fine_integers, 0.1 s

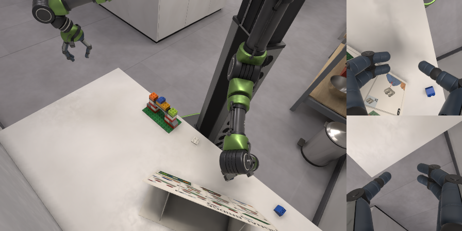R 646 -227 963, -1 0 -100, 100 1 -1, 46, tips 0 -33 146, 12 31 146, -12 31 146. L 135 472 842, -15 -8 -99, -99 1 15, 44, tips 0 32 129, 12 -30 130, -12 -30 130. Base. Camera 567 662 1629, -28 -54 -80, -94 33 11
64599,-22665,96323,-22078,-22273,159,4637,0,-3258,14555,1151,3089,14647,-1152,3089,14647,13463,47219,84198,21044,-21040,-714,4449,0,3163,12905,1151,-2981,13016,-1152,-3013,13003,0,0,0

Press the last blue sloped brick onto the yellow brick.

64589,-22639,96323,-22080,-22275,145,4636,0,-3253,14491,1151,3044,14616,-1152,3044,14616,8359,51943,83246,23632,-18452,-413,4465,0,3177,12906,1152,-3006,13025,-1151,-2961,13008,-21,-9,-2
